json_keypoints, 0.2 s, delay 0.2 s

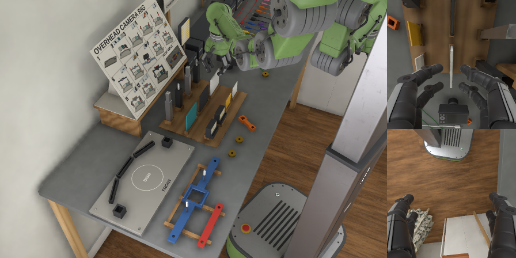R 84 -369 191, -1 0 -100, 98 17 0, 126, tips 18 -74 147, 18 74 147, -18 74 147, -18 -74 147. L 523 -53 125, 0 0 -100, 95 31 0, 29, tips 18 22 147, 18 -23 147, -18 -22 147, -18 22 147. Base. Camera -277 937 1133, 46 -50 -73, -73 -69 0
{"right": {"points": [84.9, -369.0, 311.0, 12.4, -381.6, 191.4, 156.3, -356.2, 190.7], "thumb": [18.4, -73.9, 146.7], "index": [18.4, 73.7, 146.7], "middle": [-18.4, 73.7, 146.7], "ring": [-18.4, -73.7, 146.7]}, "left": {"points": [522.9, -53.8, 245.3, 546.3, -46.0, 125.4, 500.0, -60.8, 125.3], "thumb": [18.3, 22.1, 147.1], "index": [18.4, -22.5, 146.6], "middle": [-18.4, -22.1, 146.6], "ring": [-18.4, 21.8, 146.7]}, "base": [0.0, 0.0, 0.000]}

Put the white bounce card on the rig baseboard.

{"right": {"points": [84.7, -368.9, 311.1, 12.3, -381.4, 191.3, 156.1, -356.0, 190.8], "middle": [-18.4, 73.6, 146.7], "ring": [-18.4, -73.6, 146.7]}, "left": {"points": [521.5, -50.8, 213.2, 540.5, -44.6, 93.2, 503.3, -56.6, 93.1], "thumb": [18.3, 16.1, 147.1], "index": [18.4, -17.5, 146.6], "middle": [-18.4, -17.1, 146.6], "ring": [-18.4, 16.8, 146.7]}, "base": [0.0, -0.1, 0.000]}
